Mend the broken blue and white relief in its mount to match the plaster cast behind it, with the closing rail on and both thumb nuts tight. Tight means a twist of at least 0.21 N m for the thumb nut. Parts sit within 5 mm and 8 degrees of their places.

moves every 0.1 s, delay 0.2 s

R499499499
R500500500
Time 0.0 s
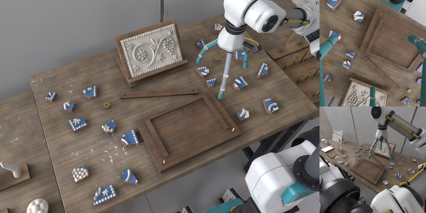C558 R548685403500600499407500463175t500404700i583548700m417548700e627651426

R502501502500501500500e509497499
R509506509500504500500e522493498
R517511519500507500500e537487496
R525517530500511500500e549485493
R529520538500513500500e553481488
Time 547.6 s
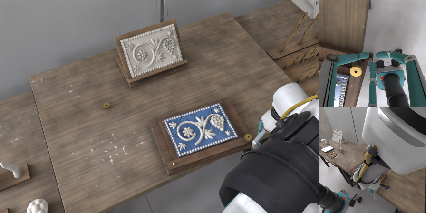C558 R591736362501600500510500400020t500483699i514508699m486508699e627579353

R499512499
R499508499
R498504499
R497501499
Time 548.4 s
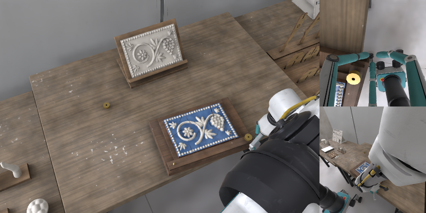C558 R590743362501600500510500400020t500483700i514508699m486508699e627586355

R494500504
R494500504500498500500
R493500505
R492499506
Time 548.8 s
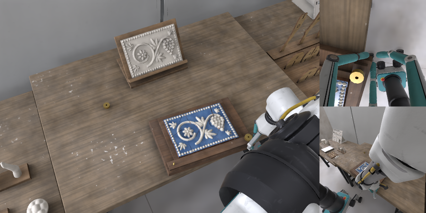C558 R589743364501600500510500401020t500484700i514508699m487509699e627587356

R491499506501498501500m497496501
R490498506m496494501
R489498507501498501500
R487499507t500498500
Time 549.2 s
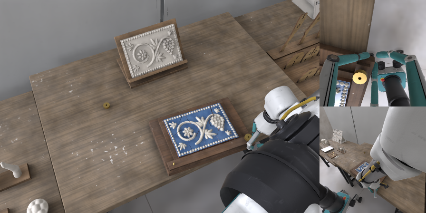C558 R588743365501600500512499401020t500485699i514508699m488514699e627588356

R485499508500498501500t500497500m496490500
R484499509501498501500m496489500
R482498510501497502500m494484500
R481498510t500495502m493480500
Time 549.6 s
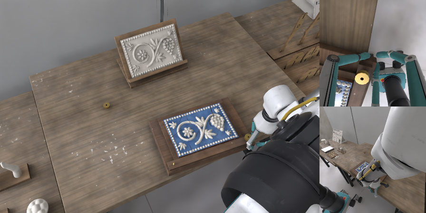C558 R588743366502600499513499401021t500486699i514508699m489518700e626588357

R480498511501497502500m493478499
R480498511t500495502m493477499
R479498511t500495501m492475498
R482499509501498502500m494480498
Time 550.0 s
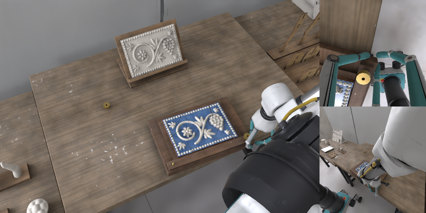C558 R586743368502600499515499401023t500485699i514508699m489519700e626589357

R484499508m493479498
R482499509501497502500m492478498
R481499511t500501500i499500500m495481498
R480499512t500507498i493496498m504485497
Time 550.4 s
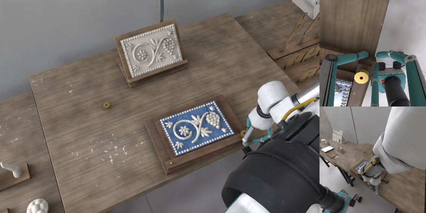C558 R584743370502600500517499401023t500481700i514508699m489515700e626590358

R480498511501498503500t500512496i486492495m512484494
R481498509t500513495i485491494m514481493
R482498506t500509497i493496497m510480494
R483497504501498502500t500505499i499500500m506481496
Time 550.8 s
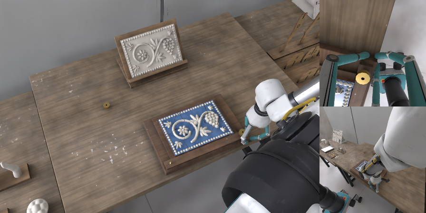C558 R582743372503600500518499402017t500485699i508504697m491519700e625591359

Rt500502500i502503501m503482498
Rt500501501i503503502m501483499
Rt500501500i503504502m500484499
Rt500499500i504503502m497486499
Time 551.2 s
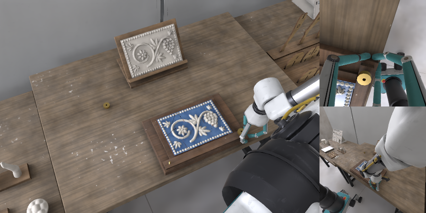C558 R581743373503600500519500402014t500487698i506502696m493521699e625592359

R485498503t500499500i504502501m496486499
R483498505500498502500i503502501
R482498506500497503500m496486499
R480498507t500498501
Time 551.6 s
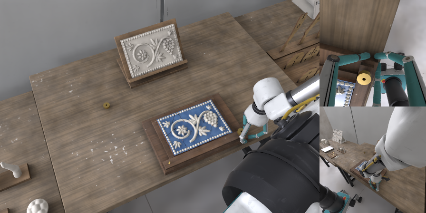C558 R581743373503600500519500402019t500486699i510506698m492521700e625592359

R480498507501497503500i501501500
R480497507m496486500
R480497507501497502500
R480498507
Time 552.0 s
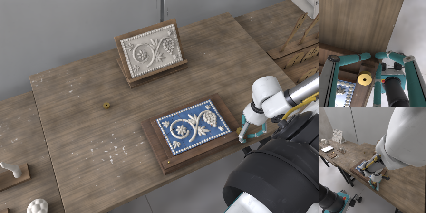C558 R580744374503600500521499402020t500488699i512507699m491522699e625593359

R480498507
R480498507501498503500
R480498508501497503500
R480498508
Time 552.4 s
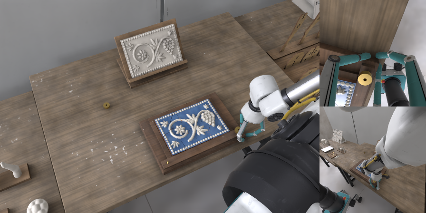C558 R579743376503600500522499403021t500488699i512508699m491523700e625594359

R480498508
R480498508501498503500
hold
hold
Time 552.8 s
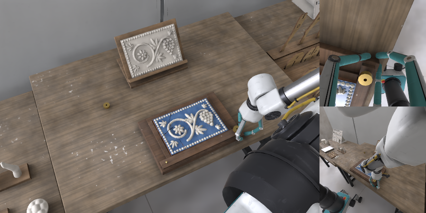C558 R577744377503600500524499403022t500488699i512508699m491524700e625595360

hold
hold
hold
R493498498
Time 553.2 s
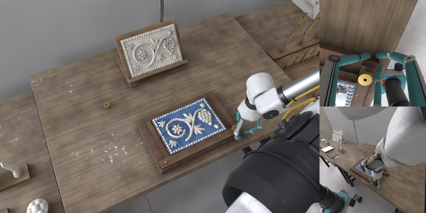C558 R576744378502600500525499403022t500487699i512508699m491523700e625596360

R499498493
R505497489e504492495
R509496487
R508491490
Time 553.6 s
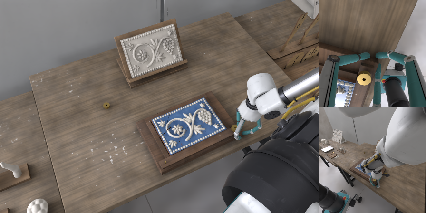C558 R576743378501600500525500403022t500485699i512508699m490521700e625595360

R505484493
R503473497
R501466499
R501471499t500499500i502501501m499500500
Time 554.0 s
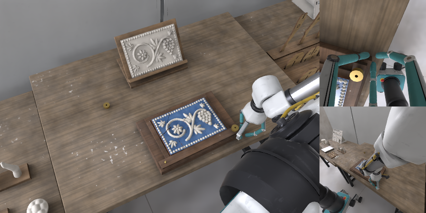C558 R578741374500600501526501403017t500485700i512508699m487508700e626591358

hold
hold
hold
hold
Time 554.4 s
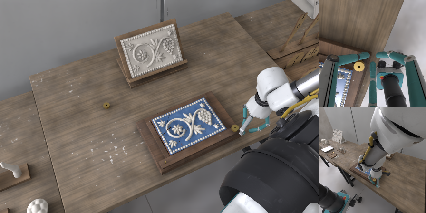C558 R579732374500600501526501403019t500484700i514508700m487508699e626582355

hold
R499496498500499500500
R497491499500498500500t500498500i502501500m498501500
R493479500500496500500
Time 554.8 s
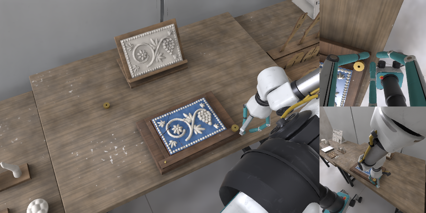C558 R579732374500600501526500403019t500484700i514509700m486508700e626582355

R486469501500494499500t500498500m498501500
R473468502500492499500t500498500i501500500m498501500
R459475502500491500500t500498500i502501500m498501500
R447487502500491500500t500498500m498501500
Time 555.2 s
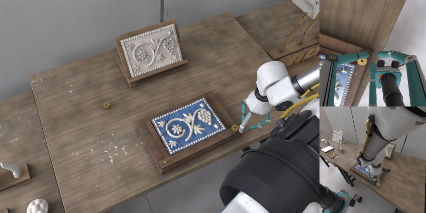C558 R576725375500600501531500405024t500482700i516510700m484509700e626578354

R441494503500491500500t500498500i502501500m498501500
R437499504500490500500t500498500
R437500505500490500500t500498500i502501500m498501500
R436500505500491500500t500498500
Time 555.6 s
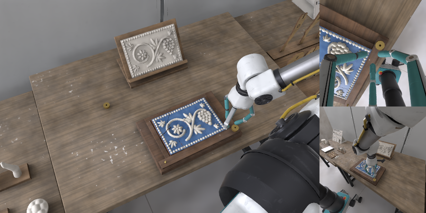C558 R559720376501600500541500409029t500479700i518511700m482511700e625583358

R435499505500491500500t500498500i502501500m498501500
R434498504500491500500
R434497505501491500500t500498500i502501500m498501500
R435497505501491500500m498501500e458564515
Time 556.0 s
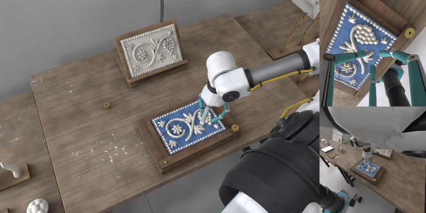C558 R536720378501600500551500414034t500476700i520512700m480512700e620608364

R436498504501491500500t500498500i502501500
R436499504500490500500t500498500m498501500
R436499504500490500500i502501500
R435500504501491500500t500498500m498501500
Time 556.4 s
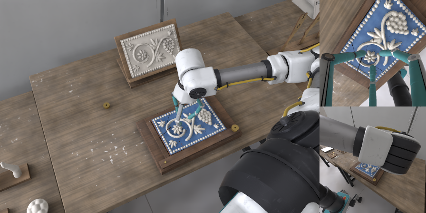C558 R514720380501600500560500420038t500474700i522513700m478513700e606632369

R435500503501491500500i502501500
R436499502501491500500t500498500m498501500
R436497503501491501500i502501500
R438498505501491501500t500498500m498501500
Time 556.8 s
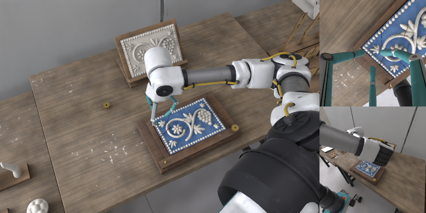C558 R492720381501600500569499427043t500472700i524514700m476514700e585647373

R439500509501491501500
R443504517500490500500
R447507526500490500500
R450510533501490501500
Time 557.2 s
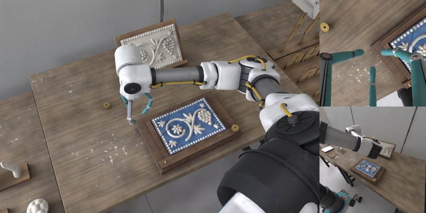C558 R470721384501600500576500435047t500470700i525515700m474515700e563653375

R451511537501490501500
R452512539501490501500
R453513538501491501500
R462519532501492501500
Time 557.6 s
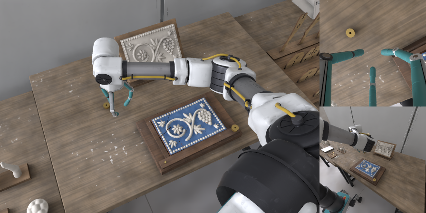C558 R452724395501600500584499445047t500470700i525515700m474515700e543652374

R472522523501494501500
R485520513
R494514505
R499507501
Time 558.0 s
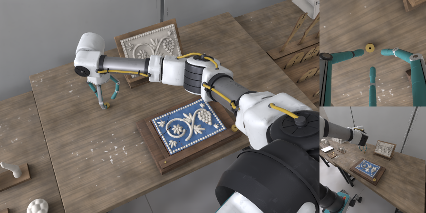C558 R439731406501600499588499453047t500470700i525515700m474515700e524649371

hold
hold
hold
R499501500501506500500t500501500m501499500
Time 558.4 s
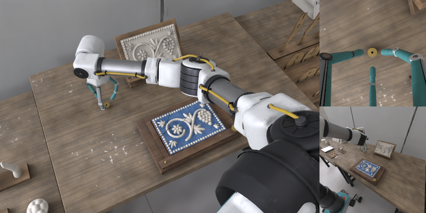C558 R438734407500600500589500454047t500470700i525515700m474515700e522649370

R498503501501512500500i498499499
R498507501501518500500t500506499i493496498m507496498
R499509500500520500500t500503500i498499500m503499500
R501512499500519500500t500504499i496498499m505498499
R502513499500516500500t500499501i502501501m499501501
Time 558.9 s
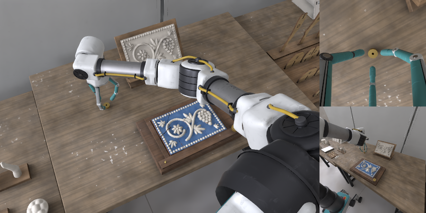C558 R438736408500600501583500444042t500472700i523513699m476514699e520650369

R501513498t500499500
R500511498t500499500
R500507498501501500500
R500505498
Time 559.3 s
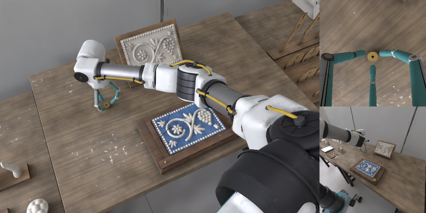C558 R438740408501600500570500429038t500474700i522513700m478513699e519652367

hold
hold
hold
Rt500502500i497498500m503498500
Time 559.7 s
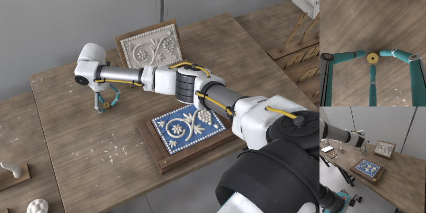C558 R438743408500600501570500428039t500474699i523513700m478513700e518653366

Rt500504500i495497500m505497500
Rt500504500
Rt500504500i495497500m505497500
Rt500504500i495497500m505497500
Rt500504500i495497500
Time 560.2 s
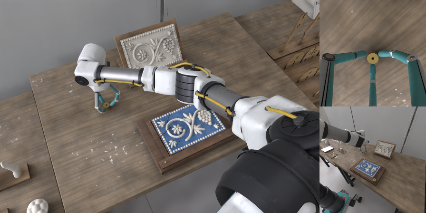C558 R438743408500600501570500428030t500477699i518510700m482511700e518653366

Rt500504500i499500499m500500499
Rt500502499i495498498m504497498
Rt500507498i489494496m512493496
Rt500511496i482489493m518490493
